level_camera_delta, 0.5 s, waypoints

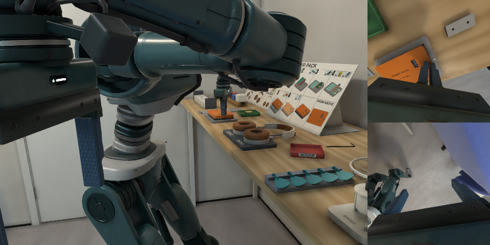R -118 125 226, 0 100 0, -28 0 -96, 110. L 181 305 1374, 0 100 0, -47 0 -88, 6. Base. Camera 1200, -1 24 97, 100 4 0

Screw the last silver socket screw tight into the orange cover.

R500500500 L501499499500500500507
